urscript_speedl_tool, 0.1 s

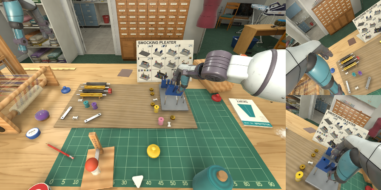R 181 407 532, -17 97 15, -6 -17 98, 38, tips 21 29 153, 34 87 155, 9 87 154. L -360 149 451, 0 100 0, 0 0 -100, 119, tips 21 14 152, 30 -130 154, 6 -130 154. Base. Head 0 41. Camera 583, 0 66 75, 100 0 0

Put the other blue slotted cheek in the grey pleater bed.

speedl(in_tool([-0.001, 0.002, 0.051, 0.00, 0.00, 0.00]), a=5) # right
rq_move(174) # right
set_thumb([0.000, 0.000, 0.000]) # right
set_index([0.000, 0.000, 0.000]) # right
set_middle([0.000, 0.000, 0.000]) # right
speedl(in_tool([0.000, 0.000, 0.000, 0.00, 0.00, 0.00]), a=5) # left
rq_move(0) # left
set_thumb([0.000, 0.000, 0.000]) # left
set_index([0.000, 0.000, 0.000]) # left
set_middle([0.000, 0.000, 0.000]) # left
set_base([0.000, 0.000, 0.00])
set_head([0.00, 0.00])
